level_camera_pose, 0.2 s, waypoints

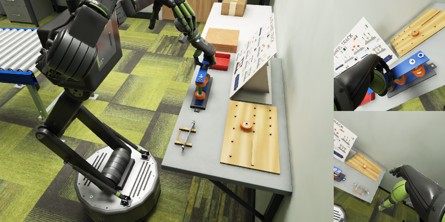R 3 317 709, 0 100 0, 96 0 -27, 96, tips 15 -12 123, 21 106 124, 4 106 125, -13 107 122, -28 104 102. L 152 654 1026, -1 100 -1, -96 0 27, 2, tips 17 -33 106, 18 -57 108, 6 -45 64, -10 -43 57, -22 -42 52. Base. Camera 1599, -2 67 75, 100 3 0
R501579427500600500596500473096t500500500i500500500m500500500r500500500l500500500 L538664507499600499404500527002t500500500i500500500m500500500r500500500l500500500 B500500500

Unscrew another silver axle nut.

L538663507500600500403500478000t500497498i501503499m500501501r500501501l501501501
